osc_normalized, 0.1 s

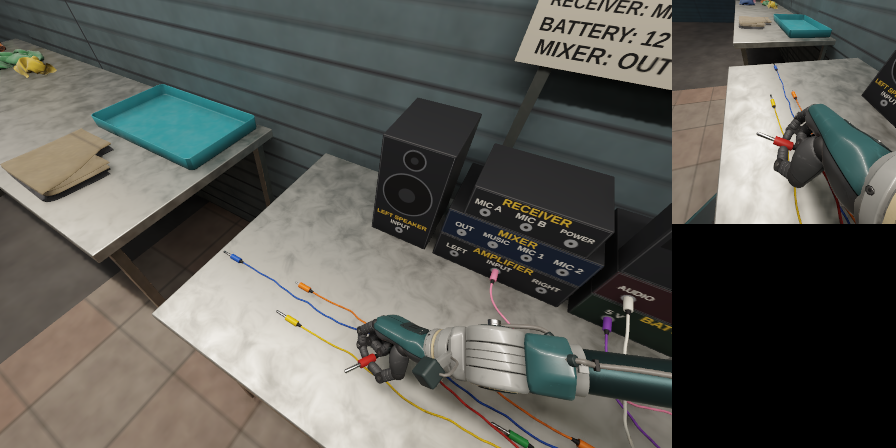R 301 -68 96, -21 49 -85, 92 39 0, 2, tips 18 34 105, 18 58 107, 6 45 63, -10 43 56, -22 42 51. Base. Camera 130 -10 651, 67 -3 -74, -5 -100 0

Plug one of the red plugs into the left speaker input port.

[0.000, 0.000, 0.000, 0.000, 0.000, 0.000, 1.00, 0.000, 0.000, 0.000, 0.000, 0.000, 0.000, 0.000, 0.000, 0.000, 0.000, 0.000, 0.000, 0.000, 0.000, 0.000, -0.005, -0.009, 0.019]
